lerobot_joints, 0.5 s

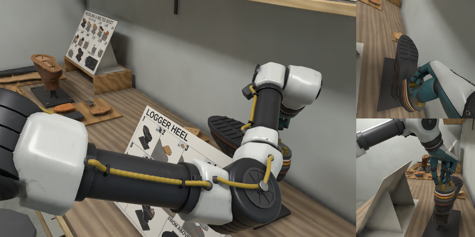R joints 30 60 77 63 -77 -14, 490 -598 238, -1 0 -100, 100 5 -1, 15, tips 16 32 124, 24 62 126, 6 62 125, -10 43 56, -22 42 51. Torso joints 405. Base. Camera -267 -396 658, 90 4 -44, 7 -100 4
{"j1.pos": 30.0, "j2.pos": 59.8, "j3.pos": 76.8, "j4.pos": 63.3, "j5.pos": -76.7, "j6.pos": -14.2, "grip.pos": 16, "thumb_x.pos": 15.6, "thumb_y.pos": 31.9, "thumb_z.pos": 124.4, "index_x.pos": 24.0, "index_y.pos": 61.7, "index_z.pos": 125.5, "middle_x.pos": 6.3, "middle_y.pos": 61.8, "middle_z.pos": 125.0, "ring_x.pos": -9.9, "ring_y.pos": 42.9, "ring_z.pos": 56.0, "little_x.pos": -21.8, "little_y.pos": 41.6, "little_z.pos": 51.1, "t1.pos": 404.7, "forward.pos": 0.0, "left.pos": 0.0, "turn_left.pos": 0.0}

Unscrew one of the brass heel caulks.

{"j1.pos": 30.1, "j2.pos": 47.5, "j3.pos": 85.1, "j4.pos": 19.6, "j5.pos": -88.9, "j6.pos": 40.4, "grip.pos": 21, "thumb_x.pos": 15.5, "thumb_y.pos": 29.0, "thumb_z.pos": 124.4, "index_x.pos": 23.3, "index_y.pos": 65.0, "index_z.pos": 125.4, "middle_x.pos": 6.3, "middle_y.pos": 63.8, "middle_z.pos": 125.1, "ring_x.pos": -9.9, "ring_y.pos": 41.4, "ring_z.pos": 60.0, "little_x.pos": -21.8, "little_y.pos": 40.1, "little_z.pos": 54.7, "t1.pos": 404.7, "forward.pos": 0.0, "left.pos": 0.0, "turn_left.pos": 0.0}
